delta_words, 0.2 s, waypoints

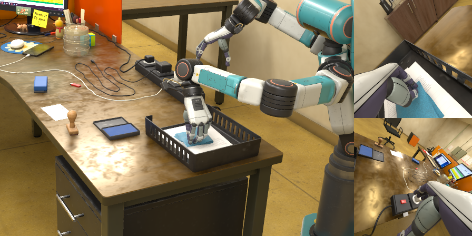R 168 687 2068, 0 100 0, -97 0 26, 93, tips 15 -10 122, 21 103 119, 4 105 123, -13 105 119, -28 101 98. L 88 832 1708, -7 99 15, -39 -17 90, 0, tips 16 -46 120, 21 -61 122, 4 -60 123, -13 -61 120, -28 -54 107. Camera 858, 2 41 91, 100 -5 0

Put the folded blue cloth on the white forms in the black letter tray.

R away 1 tipaway 0 L left 2 away 3 tipaway 0t500500500i500499500m500500500r500501500l500499500
